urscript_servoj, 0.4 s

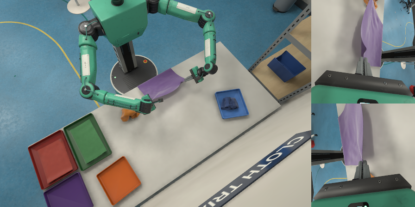R joints 74 30 -76 76 108 -93 -39, 616 -110 893, -40 38 -84, 90 0 -43, 2. L joints 82 44 -92 77 128 -81 -55, 615 203 891, -35 -57 -74, -90 0 43, 2. Torso joints 592. Base. Camera 1021 -304 2015, -31 18 -94, 53 85 -1
servoj([1.2940, 0.5215, -1.3240, 1.3261, 1.8884, -1.6258, -0.6887]) # right
rq_move(251) # right
servoj([1.4245, 0.7598, -1.6049, 1.3521, 2.2378, -1.4209, -0.9520]) # left
rq_move(251) # left
set_torso([0.592])
set_base([0.000, 0.000, 0.0000])

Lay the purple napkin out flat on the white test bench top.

servoj([1.2867, 0.4267, -1.3322, 1.1089, 1.8663, -1.6598, -0.8008]) # right
rq_move(255) # right
servoj([1.3832, 0.6466, -1.5931, 1.1308, 2.2374, -1.4878, -1.0376]) # left
rq_move(254) # left
